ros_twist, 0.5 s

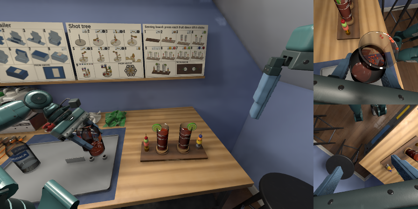R 338 -101 406, 0 0 -100, 0 100 0, 110. L 302 395 184, 28 -59 -76, -96 -25 -16, 58. Base. Head 26 29. Camera 111 40 510, 79 38 -48, 43 -90 0

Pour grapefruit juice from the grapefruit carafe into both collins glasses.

right_twist: {linear: {x: 0.000, y: 0.000, z: 0.000}, angular: {x: 0.00, y: 0.00, z: 0.00}}
right_gripper: {position: 0.110}
left_twist: {linear: {x: -0.080, y: 0.055, z: -0.131}, angular: {x: -0.33, y: 0.20, z: 0.09}}
left_gripper: {position: 0.046}
cmd_vel: {linear: {x: 0.000, y: 0.000}, angular: {z: 0.000}}
head: {pan: 0.00, tilt: 0.00}
